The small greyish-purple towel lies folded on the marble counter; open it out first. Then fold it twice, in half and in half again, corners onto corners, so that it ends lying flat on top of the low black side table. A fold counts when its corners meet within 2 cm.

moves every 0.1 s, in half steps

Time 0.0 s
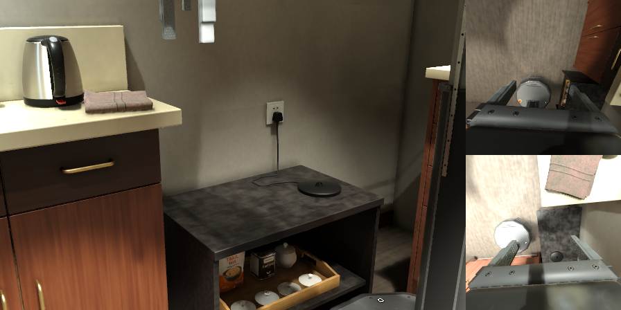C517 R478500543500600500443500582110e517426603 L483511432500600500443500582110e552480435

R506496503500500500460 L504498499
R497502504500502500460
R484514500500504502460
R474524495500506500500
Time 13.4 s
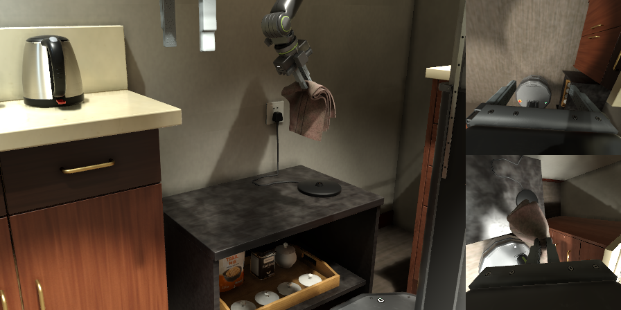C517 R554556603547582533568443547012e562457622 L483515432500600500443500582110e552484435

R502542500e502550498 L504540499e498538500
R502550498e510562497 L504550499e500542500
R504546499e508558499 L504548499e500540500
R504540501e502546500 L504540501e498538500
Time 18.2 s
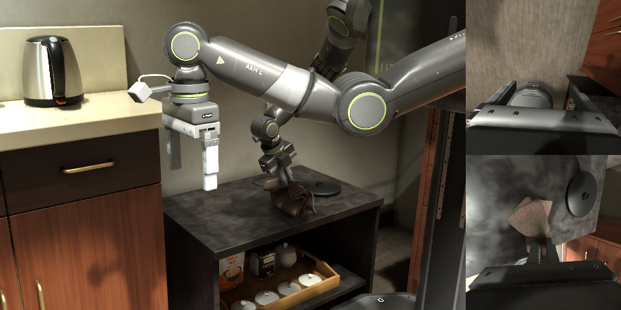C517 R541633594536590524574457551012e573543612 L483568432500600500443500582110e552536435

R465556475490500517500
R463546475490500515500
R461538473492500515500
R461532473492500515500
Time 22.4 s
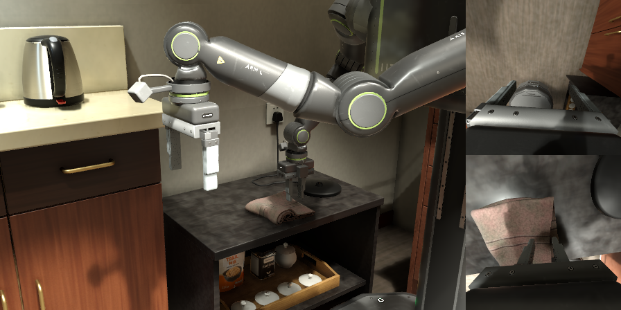C517 R548647598500600500588500548034e592535613 L483568432500600500443500582110e552536435

R504526501
R500520500
R500512500
hold
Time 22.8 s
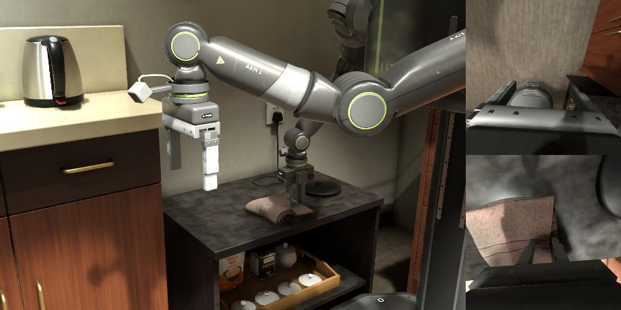C517 R548652599500600500588500547034e592540611 L483568432500600500443500582110e552536435

hold
R502498498500500500494
hold
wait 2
R502498500500500500494
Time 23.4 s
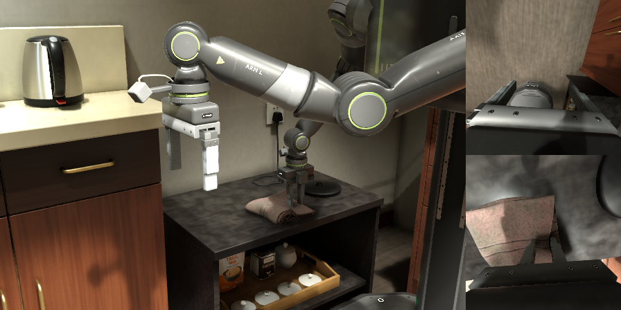C517 R548651598500600500588500547028e592540611 L483568432500600500443500582110e552536435

hold
R500500500500500500494
R500500500
R502498500500500500494
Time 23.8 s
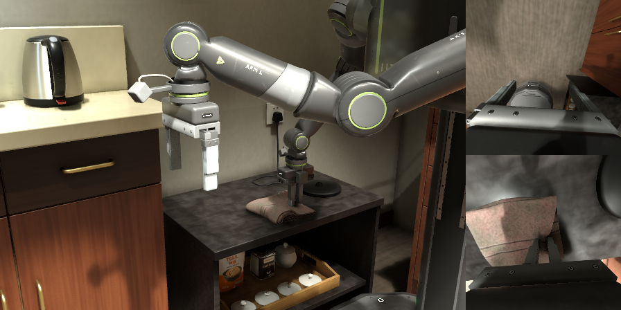C517 R548652598501600500588500547016e592540611 L483568432500600500443500582110e552536435

R502498500
R502498500500500500497
hold
R502500500500500502497
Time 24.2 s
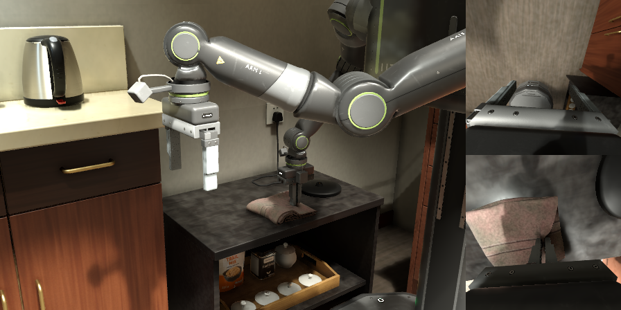C517 R548651599501600500588500547007e592540611 L483568432500600500443500582110e552536435

hold
hold
hold
R500498498502500500533
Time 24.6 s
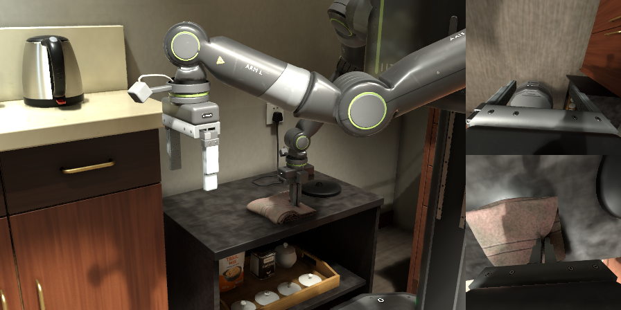C517 R548651599500600500588500547004e593540611 L483568432500600500443500582110e552536435

hold
R502498498500500500500
hold
hold
